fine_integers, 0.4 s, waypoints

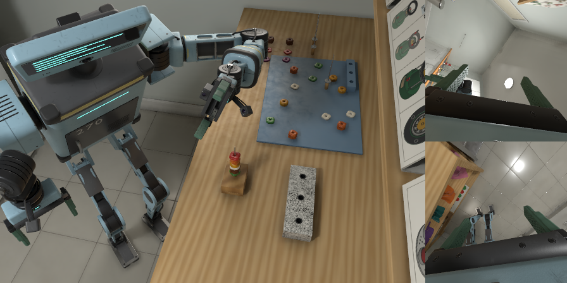R 432 -291 243, 0 0 -100, 0 -100 0, 110. L 518 129 396, 57 -78 27, 14 42 90, 110. Base. Camera 1048 -246 1055, -53 38 -76, 62 78 -4
43154,-29092,24304,-31412,3,-30,11000,51850,12919,39558,11423,6202,2247,11000,0,0,0

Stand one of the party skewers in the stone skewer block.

43142,-29089,24263,-31421,3,-19,11000,51194,20745,38418,14441,2174,6519,11000,-6,14,1
